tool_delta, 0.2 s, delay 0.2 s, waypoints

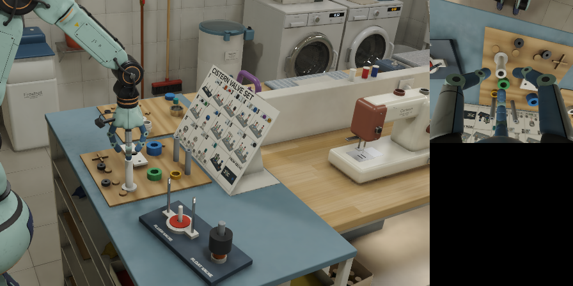R -206 760 1311, 0 100 0, -17 0 99, 45, tips 0 -30 147, 27 16 146, -27 16 147. Base. Camera 902, 3 48 88, 100 -6 0

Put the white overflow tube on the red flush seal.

R498499528500500500497t500500500i498499501m501499500 B500500500
